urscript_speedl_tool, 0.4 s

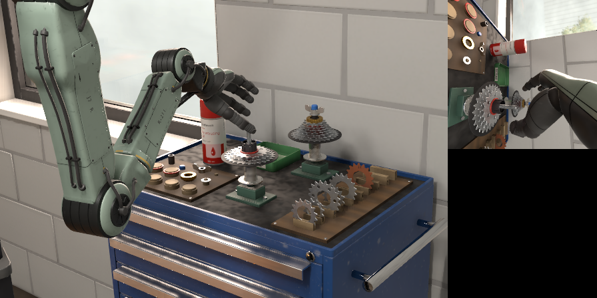R 32 473 1551, 71 70 8, -1 -11 99, 103, tips 20 16 149, 27 124 149, 5 154 142, -19 150 135. Base. Camera 656, -2 33 94, 100 5 0

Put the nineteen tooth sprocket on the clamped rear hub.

speedl(in_tool([-0.014, -0.008, 0.002, 0.06, 0.10, 0.15]), a=5)
rq_move(17)
set_thumb([0.000, 0.000, 0.000])
set_index([0.000, 0.000, 0.000])
set_middle([0.000, 0.012, -0.004])
set_ring([-0.001, 0.007, -0.004])
set_base([0.000, 0.000, 0.000])
